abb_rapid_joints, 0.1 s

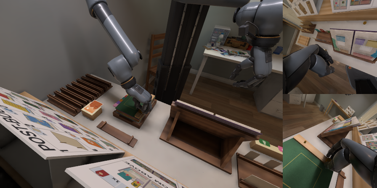R joints -21 66 -40 115 65 -21 -46, 266 -263 82, 0 0 -100, 48 88 1, 17, tips 18 29 124, 25 61 125, 6 63 125, -13 42 60. L joints -1 27 -52 134 3 -113 76, 305 85 272, -43 -8 -90, -83 -34 43, 10, tips 17 -33 124, 25 -60 124, 6 -61 125, -14 -61 121. Torso joints 931. Base. Camera 677 -336 513, -76 12 -64, 9 99 8
T_ROB_R: MoveAbsJ [-21.3,65.8,-40.1,114.7,65.4,-20.8,-45.7], vmax, fine, tool0;
T_ROB_R: g_MoveTo 16.5;
T_ROB_R: Set_thumb [17.7,29.1,123.6];
T_ROB_R: Set_index [24.8,60.9,124.5];
T_ROB_R: Set_middle [5.6,63.3,124.8];
T_ROB_R: Set_ring [-13.4,41.6,59.8];
T_ROB_L: MoveAbsJ [-1.4,26.5,-52.3,134.0,3.1,-113.2,75.9], vmax, fine, tool0;
T_ROB_L: g_MoveTo 10.3;
T_ROB_L: Set_thumb [16.6,-33.3,123.8];
T_ROB_L: Set_index [24.7,-59.8,124.4];
T_ROB_L: Set_middle [5.6,-60.6,124.8];
T_ROB_L: Set_ring [-13.8,-61.0,121.2];
Set_torso [930.9];
Set_base [0.0,0.0,0.0];

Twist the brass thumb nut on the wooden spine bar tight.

T_ROB_R: MoveAbsJ [-8.4,70.4,-47.6,111.8,88.0,-30.9,-75.1], vmax, fine, tool0;
T_ROB_R: g_MoveTo 26.9;
T_ROB_R: Set_thumb [16.7,23.1,123.6];
T_ROB_R: Set_index [25.8,67.9,124.5];
T_ROB_R: Set_middle [5.6,70.3,124.8];
T_ROB_R: Set_ring [-13.4,40.6,62.8];
T_ROB_L: MoveAbsJ [-1.7,26.8,-52.4,134.2,2.9,-113.0,76.0], vmax, fine, tool0;
T_ROB_L: g_MoveTo 10.6;
T_ROB_L: Set_thumb [16.3,-33.4,123.6];
T_ROB_L: Set_index [24.3,-60.0,124.4];
T_ROB_L: Set_middle [5.6,-59.8,124.1];
T_ROB_L: Set_ring [-13.4,-60.9,121.2];
Set_torso [932.2];
Set_base [0.2,-0.1,0.0];
